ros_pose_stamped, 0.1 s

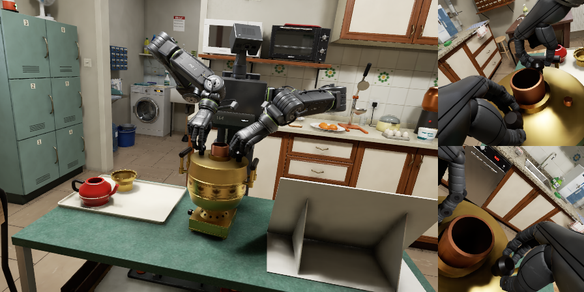R 552 -61 279, 0 0 -100, 96 -27 0, 21, tips 6 22 104, 20 57 105, 4 55 105, -9 36 47, -18 35 43. L 569 62 277, -30 -22 -93, -61 79 1, 24, tips 11 -20 104, 20 -55 105, 5 -58 105, -9 -36 47, -18 -36 43. Base. Camera 1371 96 532, -95 -12 -29, -15 99 8
right_pose: {position: {x: 0.5520, y: -0.0608, z: 0.2791}, orientation: {x: 0.797, y: 0.603, z: -0.002, w: 0.000}}
right_gripper: {position: 0.0213}
right_thumb: {thumb_x: 0.0062, thumb_y: 0.0220, thumb_z: 0.1038}
right_index: {index_x: 0.0202, index_y: 0.0572, index_z: 0.1055}
right_middle: {middle_x: 0.0041, middle_y: 0.0547, middle_z: 0.1045}
right_ring: {ring_x: -0.0085, ring_y: 0.0358, ring_z: 0.0469}
right_little: {little_x: -0.0182, little_y: 0.0351, little_z: 0.0430}
left_pose: {position: {x: 0.5685, y: 0.0618, z: 0.2775}, orientation: {x: 0.319, y: -0.929, z: 0.059, w: 0.180}}
left_gripper: {position: 0.0241}
left_thumb: {thumb_x: 0.0109, thumb_y: -0.0201, thumb_z: 0.1045}
left_index: {index_x: 0.0201, index_y: -0.0554, index_z: 0.1046}
left_middle: {middle_x: 0.0048, middle_y: -0.0583, middle_z: 0.1054}
left_ring: {ring_x: -0.0085, ring_y: -0.0357, ring_z: 0.0472}
left_little: {little_x: -0.0183, little_y: -0.0355, little_z: 0.0430}
base: {forward: 0.0000, left: 0.0000, turn_left: 0.000}

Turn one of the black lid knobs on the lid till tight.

right_pose: {position: {x: 0.5518, y: -0.0601, z: 0.2815}, orientation: {x: 0.797, y: 0.603, z: -0.002, w: 0.000}}
right_gripper: {position: 0.0307}
right_thumb: {thumb_x: 0.0092, thumb_y: 0.0150, thumb_z: 0.1038}
right_index: {index_x: 0.0202, index_y: 0.0632, index_z: 0.1055}
right_middle: {middle_x: 0.0041, middle_y: 0.0617, middle_z: 0.1045}
right_ring: {ring_x: -0.0090, ring_y: 0.0353, ring_z: 0.0472}
right_little: {little_x: -0.0179, little_y: 0.0349, little_z: 0.0432}
left_pose: {position: {x: 0.5693, y: 0.0630, z: 0.2787}, orientation: {x: 0.319, y: -0.929, z: 0.059, w: 0.180}}
left_gripper: {position: 0.0335}
left_thumb: {thumb_x: 0.0119, thumb_y: -0.0142, thumb_z: 0.1045}
left_index: {index_x: 0.0201, index_y: -0.0624, index_z: 0.1056}
left_middle: {middle_x: 0.0048, middle_y: -0.0653, middle_z: 0.1054}
left_ring: {ring_x: -0.0085, ring_y: -0.0357, ring_z: 0.0482}
left_little: {little_x: -0.0183, little_y: -0.0355, little_z: 0.0440}
